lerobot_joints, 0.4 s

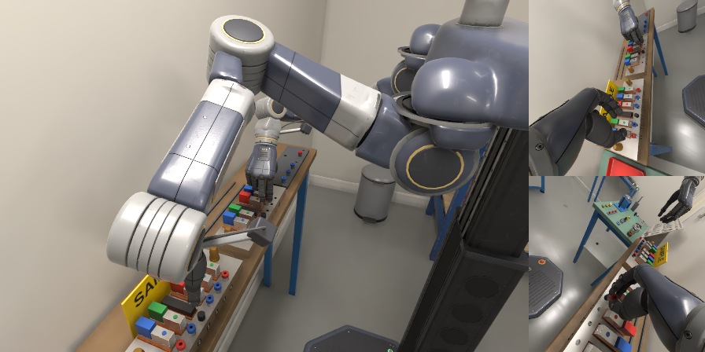R joints 32 53 -74 95 80 -80 -47, 397 -5 83, -1 0 -100, -19 98 0, 7, tips 15 35 124, 24 56 125, 6 57 125, -10 43 56, -22 42 51. L joints 5 108 107 97 -90 -105 -152, 368 395 179, 0 0 -100, -57 82 0, 27, tips 15 -26 124, 24 -67 125, 6 -67 125, -10 -40 66, -21 -39 59. Torso joints 678. Base. Camera 156 661 581, 30 -80 -52, -93 -36 2
{"right_j1.pos": 31.8, "right_j2.pos": 52.5, "right_j3.pos": -74.4, "right_j4.pos": 94.8, "right_j5.pos": 79.6, "right_j6.pos": -80.2, "right_j7.pos": -47.0, "right_grip.pos": 7, "right_thumb_x.pos": 14.6, "right_thumb_y.pos": 35.1, "right_thumb_z.pos": 123.9, "right_index_x.pos": 23.9, "right_index_y.pos": 55.9, "right_index_z.pos": 125.3, "right_middle_x.pos": 6.3, "right_middle_y.pos": 57.5, "right_middle_z.pos": 124.9, "right_ring_x.pos": -10.0, "right_ring_y.pos": 42.8, "right_ring_z.pos": 56.1, "right_little_x.pos": -21.9, "right_little_y.pos": 41.8, "right_little_z.pos": 51.2, "left_j1.pos": 5.3, "left_j2.pos": 108.2, "left_j3.pos": 106.9, "left_j4.pos": 96.7, "left_j5.pos": -89.7, "left_j6.pos": -104.9, "left_j7.pos": -152.0, "left_grip.pos": 28, "left_thumb_x.pos": 14.8, "left_thumb_y.pos": -25.8, "left_thumb_z.pos": 124.5, "left_index_x.pos": 23.6, "left_index_y.pos": -67.3, "left_index_z.pos": 125.0, "left_middle_x.pos": 6.1, "left_middle_y.pos": -67.5, "left_middle_z.pos": 125.0, "left_ring_x.pos": -9.9, "left_ring_y.pos": -39.9, "left_ring_z.pos": 65.7, "left_little_x.pos": -21.3, "left_little_y.pos": -38.8, "left_little_z.pos": 59.4, "t1.pos": 678.4, "forward.pos": 0.0, "left.pos": 0.0, "turn_left.pos": 0.0}

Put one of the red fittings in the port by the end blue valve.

{"right_j1.pos": 16.4, "right_j2.pos": 54.5, "right_j3.pos": -73.1, "right_j4.pos": 86.1, "right_j5.pos": 77.1, "right_j6.pos": -73.5, "right_j7.pos": -42.8, "right_grip.pos": 0, "right_thumb_x.pos": 15.2, "right_thumb_y.pos": 48.0, "right_thumb_z.pos": 119.9, "right_index_x.pos": 22.2, "right_index_y.pos": 48.5, "right_index_z.pos": 122.4, "right_middle_x.pos": 6.2, "right_middle_y.pos": 51.4, "right_middle_z.pos": 122.6, "right_ring_x.pos": -10.1, "right_ring_y.pos": 43.1, "right_ring_z.pos": 55.9, "right_little_x.pos": -21.5, "right_little_y.pos": 41.9, "right_little_z.pos": 51.3, "left_j1.pos": 5.3, "left_j2.pos": 108.2, "left_j3.pos": 106.9, "left_j4.pos": 96.8, "left_j5.pos": -89.7, "left_j6.pos": -104.9, "left_j7.pos": -152.1, "left_grip.pos": 28, "left_thumb_x.pos": 14.7, "left_thumb_y.pos": -25.9, "left_thumb_z.pos": 124.5, "left_index_x.pos": 23.6, "left_index_y.pos": -67.4, "left_index_z.pos": 125.0, "left_middle_x.pos": 6.1, "left_middle_y.pos": -67.5, "left_middle_z.pos": 125.0, "left_ring_x.pos": -9.9, "left_ring_y.pos": -39.7, "left_ring_z.pos": 64.9, "left_little_x.pos": -20.8, "left_little_y.pos": -38.8, "left_little_z.pos": 59.3, "t1.pos": 679.0, "forward.pos": 0.0, "left.pos": 0.1, "turn_left.pos": 0.0}
